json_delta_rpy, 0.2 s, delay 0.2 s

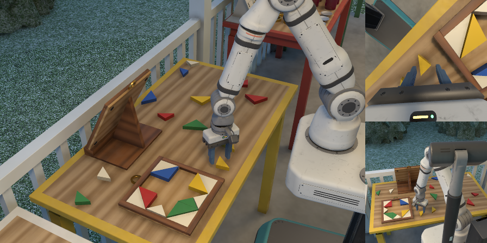R 394 137 41, 0 0 -100, 70 72 0, 50. Base. Camera 142 1140 960, 29 -75 -60, -94 -35 -1

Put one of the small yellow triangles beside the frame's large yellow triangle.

{"arm": {"position": {"x": -0.8, "y": -0.3, "z": -3.8}, "rotation": {"roll": 0.0, "pitch": 0.0, "yaw": -0.5}, "grip": 0.48}}
